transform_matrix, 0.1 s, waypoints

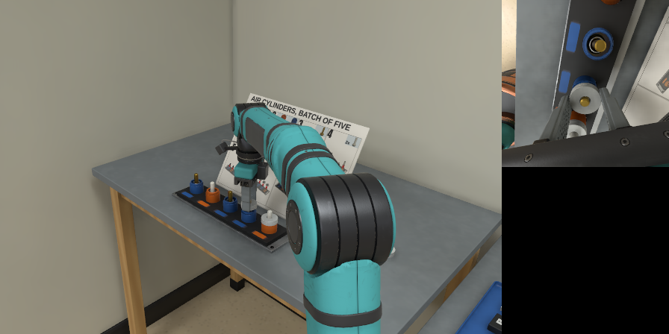R 202 725 72, 0 0 -100, 64 77 0, 41. Base. Camera -196 -215 664, 35 83 -43, 92 -39 1
matrix: -0.765 0.644 -0.004 0.202 0.644 0.765 -0.001 0.725 0.002 -0.004 -1.000 0.072; gripper: 0.041
base: 0.000 0.000 0.000

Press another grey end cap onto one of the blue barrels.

matrix: -0.764 0.645 0.000 0.202 0.645 0.764 0.000 0.726 0.000 0.000 -1.000 0.056; gripper: 0.033
base: 0.000 -0.001 0.000
